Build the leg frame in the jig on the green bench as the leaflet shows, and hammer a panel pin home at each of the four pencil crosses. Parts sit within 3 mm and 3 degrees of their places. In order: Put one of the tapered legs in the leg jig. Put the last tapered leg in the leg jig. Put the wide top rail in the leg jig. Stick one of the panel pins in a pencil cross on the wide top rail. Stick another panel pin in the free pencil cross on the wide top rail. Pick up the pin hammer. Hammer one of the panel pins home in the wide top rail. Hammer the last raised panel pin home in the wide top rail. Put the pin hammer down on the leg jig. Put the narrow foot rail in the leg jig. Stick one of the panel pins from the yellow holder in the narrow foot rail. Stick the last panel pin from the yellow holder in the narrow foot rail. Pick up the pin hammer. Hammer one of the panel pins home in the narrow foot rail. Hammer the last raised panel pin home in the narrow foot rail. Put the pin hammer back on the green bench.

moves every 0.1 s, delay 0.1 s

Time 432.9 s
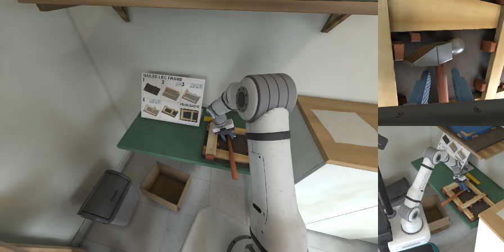C547 R562665372545589492589455495033e543546310 E529547

R504507499
hold
hold
R500499500500500500467
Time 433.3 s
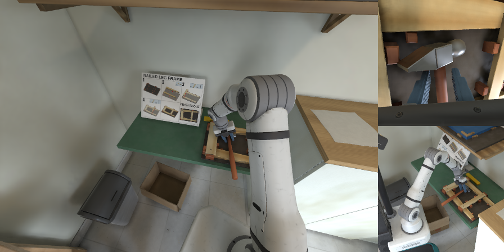C547 R564667372545589492589455495033e544547312 E529547

hold
hold
hold
hold
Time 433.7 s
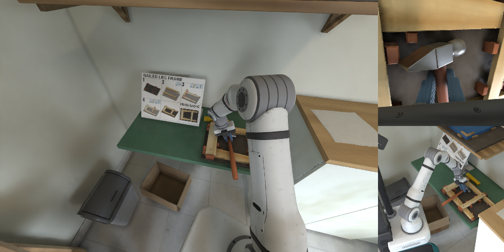C547 R564667372545589492589455495017e544547312 E529547

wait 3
R500493500502501508500
R500487500504501515500
R503484499505501519500
R504484498505501519500
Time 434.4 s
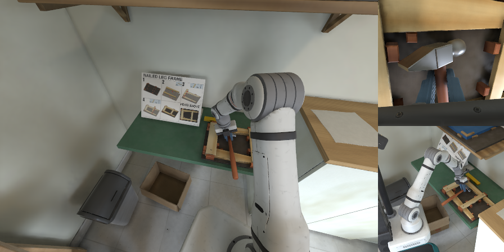C547 R564665371535593494593464493016e547544309 E529547

R505487499505502520500
R506490499505502520500
R507493498505502519500
R507494497505501519500
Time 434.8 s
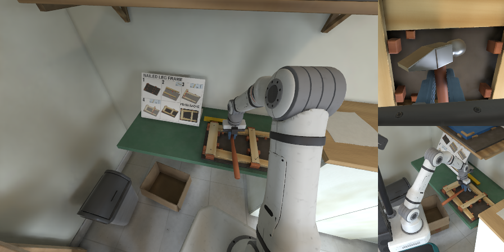C547 R565661371508600500599492490016e555538302 E529547

R506495496505501520500
R506496497505501520500
R505498498505502519500
R504500498505502519500
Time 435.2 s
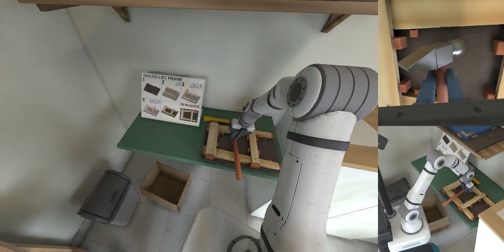C547 R567660370478597508597523489016e566537299 E529547

R502501499505501520500
R501502500505501520500
R500503500505501520500
R499504500505502519500
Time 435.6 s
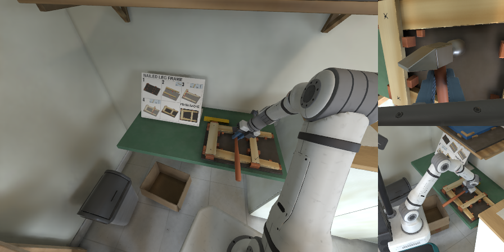C547 R567660370455588514588546489016e573539300 E529547

R499505500505502519500
R499504500505501518500
R500502500504501512500
hold
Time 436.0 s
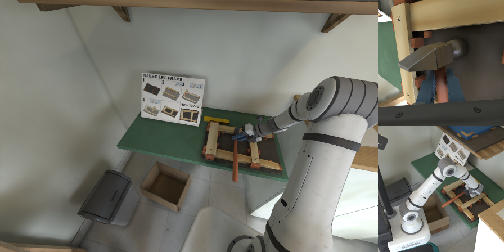C547 R567662370434572521572568492016e582546304 E529547

hold
R499500499500500500500
hold
hold
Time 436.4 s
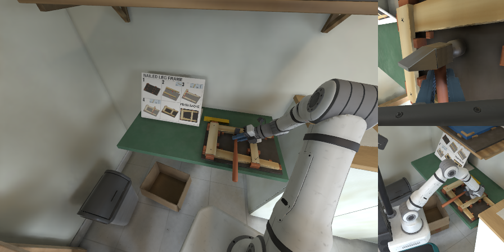C547 R567662370431569522569572492016e583547305 E529547

R499501500500500500515
hold
hold
hold
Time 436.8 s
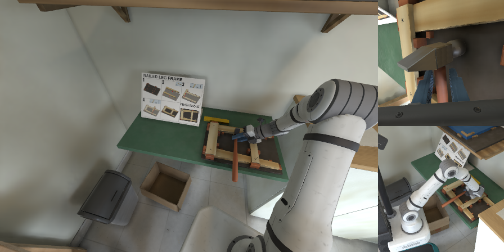C547 R566662370431569522569572492031e583547305 E529547

R500500499500500499500
R501501499498500493500
R502501500495500486500
R502501501494500482500
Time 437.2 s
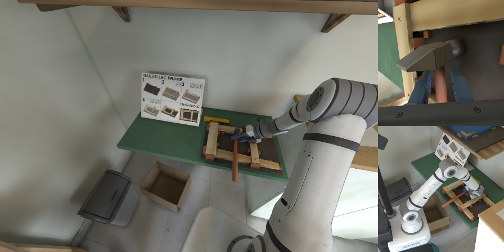C547 R567663370435573521573567491031e582546305 E529547

R502502501494500482500
R502503500494501482500
R501503500494501482500
R500504500494501482500
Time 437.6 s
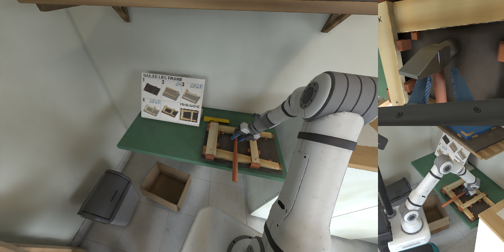C547 R568664370456589514588546485031e575542303 E529547

R501505501494501482500
R502506501494501482500
R503507501494502482500
R503509500493502482500
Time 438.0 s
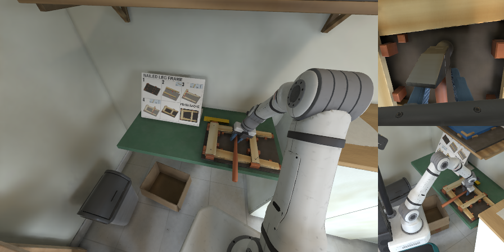C547 R569667370480598506596521481031e567540303 E529547

R504509500494502483500
R503505500496501489500
R501502500499500495500
hold
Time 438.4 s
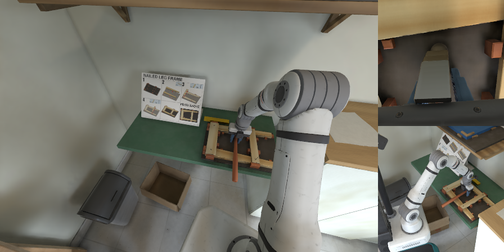C547 R570669371500600500598500478031e561542306 E529547

hold
hold
R500500499499500500469
hold
hold
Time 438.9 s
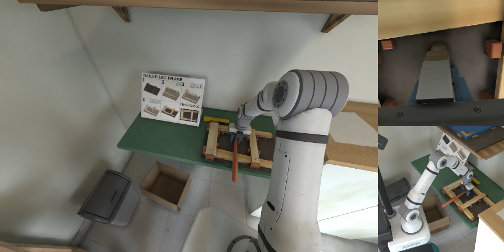C547 R570669370500600500598500478031e561542306 E529547

hold
hold
hold
hold
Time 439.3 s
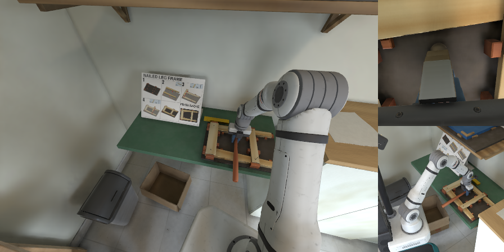C547 R570669370500600499598500479016e561542306 E529547

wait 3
R500489500
R500476499
R500461500500501500500
R501453498500502501500
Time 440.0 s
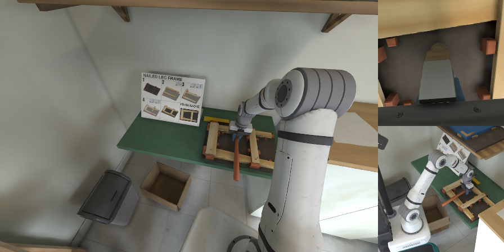C547 R570664370500600499598500478016e561540304 E529547

R505455490498503501500
R510462480497504501500
R516474467497505501500
R519484459497505501500
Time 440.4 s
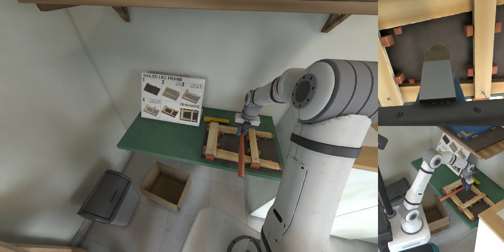C547 R574646363498600496596501473016e561530291 E529547

R521493455496505501500
R520497455496504501500
R521499456496504500500
R521499457497504500500
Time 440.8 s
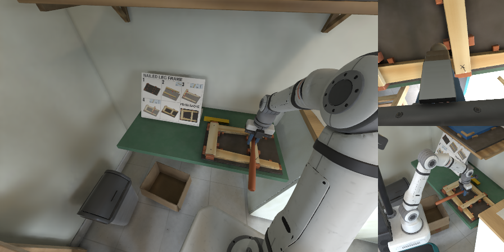C547 R581645346496600492595501467016e563526283 E529547

R518499465
R513499474499501500500
R506499486
hold
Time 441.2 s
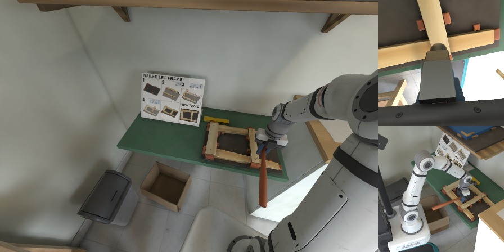C547 R588645333496599490593500464016e565523274 E529547

R500499500
hold
R500504498
R496532490501500500500
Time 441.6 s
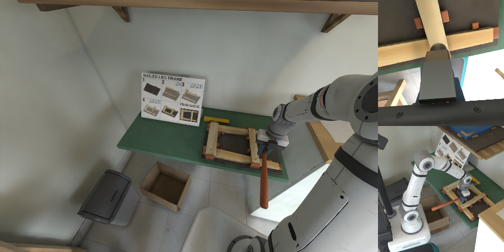C547 R588645333496599490593500464016e565523275 E529547

R492552484502500499500
R497508495
R503456507
R502492502499500501500
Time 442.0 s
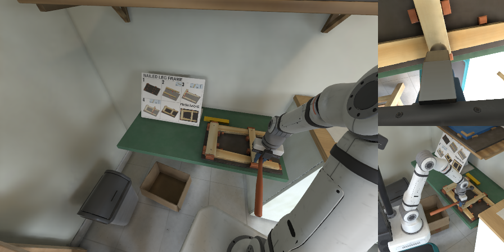C547 R587652331497600492593500464017e566524277 E529547

R498542489
R502498505
R509424526
R502475511
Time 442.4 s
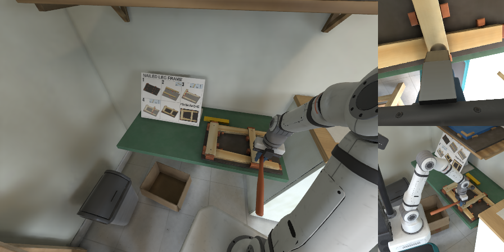C547 R588643334497600492593500464017e565522273 E529547

R492572483
R496548489
R508436518
R509427516
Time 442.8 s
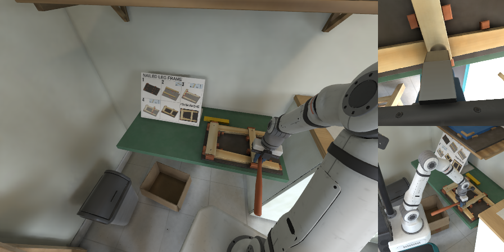C547 R588647334496600492593500464017e565523275 E529547

R500509493
R494567480
R495553485
R497520493
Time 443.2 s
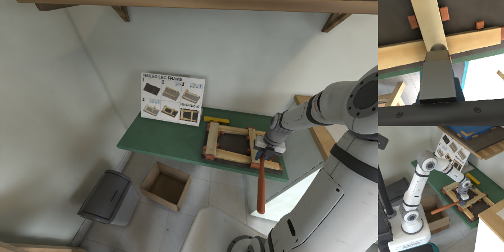C547 R587657330496600491593500464016e567525279 E529547

R497506497
R498503499
R499500499
hold
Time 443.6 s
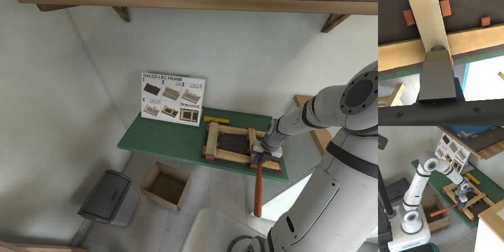C547 R587659330497600492593500464016e568526280 E529547

hold
R507449514
R511416522
R503479503
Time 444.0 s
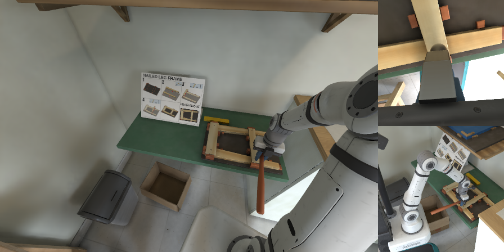C547 R589642334496600492593500464016e565522272 E529547

R491579474
R492551487
R501440519
R499503496
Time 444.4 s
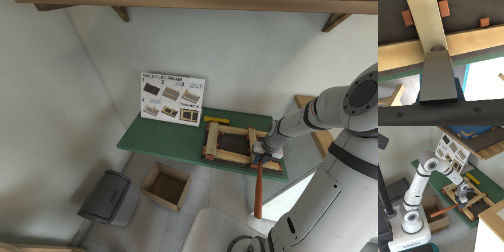C547 R587659329496600492593500464017e568526281 E529547

R500504501500500500500
hold
hold
hold
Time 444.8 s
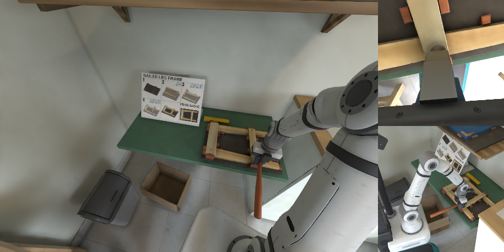C547 R587660329497600492593501464016e568526281 E529547

R499503501499500500500
R498506502497500501500
R497510501496500501500
R497513500496499502500
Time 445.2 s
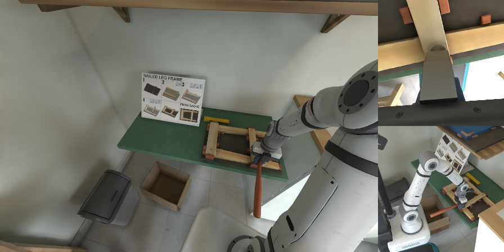C547 R587661330497600491593500464016e568527283 E529547

R497514500496499502500
hold
hold
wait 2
R498516498495499503500
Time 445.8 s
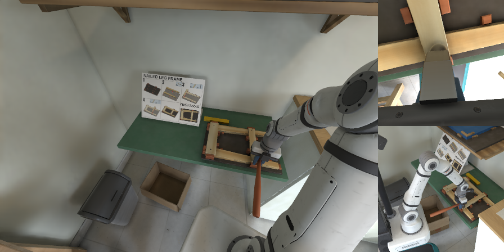C547 R587661330497600492593500464016e568527283 E529547

R498517497494499503500
R498518497
R498519496
R497519496493500502500
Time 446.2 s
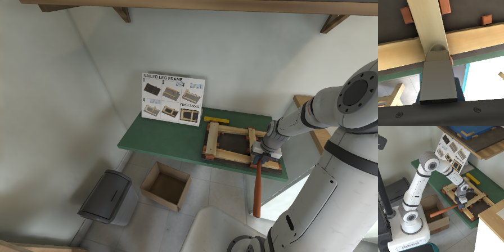C547 R587661330496600492593501464016e569527283 E529547

hold
hold
hold
hold
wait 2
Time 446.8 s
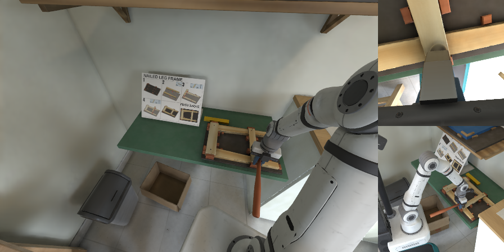C547 R587661330497600492593500464016e568526283 E529547

hold
hold
R498519497
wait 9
R498520497
hold
hold
hold
R498520496
hold
hold
hold
hold
hold
hold
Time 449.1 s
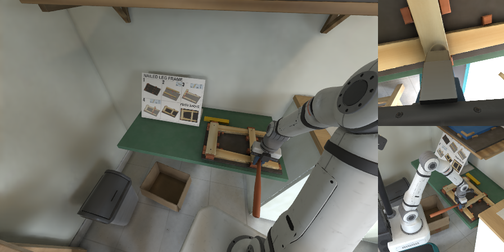C547 R587661330497600493593500464016e569527283 E529547

hold
hold
hold
hold
R498520496
hold
hold
hold
hold
hold
hold
hold
hold
R498521496
hold
hold
hold
hold
hold
hold
hold
hold
hold
R498521496
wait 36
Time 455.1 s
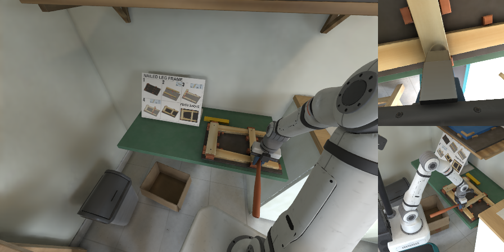C547 R587661330497600493593501464016e569527283 E529547

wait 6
R498520495
hold
R498521495
hold
hold
hold
hold
hold
R499520495
hold
hold
hold
